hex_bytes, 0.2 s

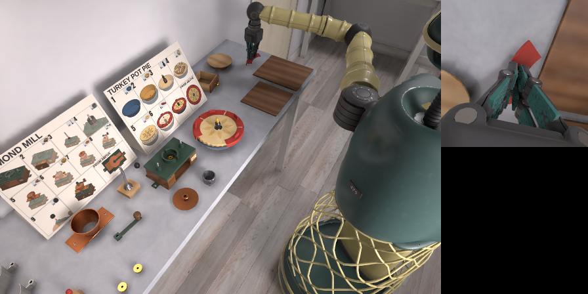R 166 900 1439, 0 100 0, 81 0 -59, 4. Base. Camera 1822, 0 75 66, 100 0 0

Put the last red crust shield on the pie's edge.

7D18196F97F97FE7FFFFF800800800
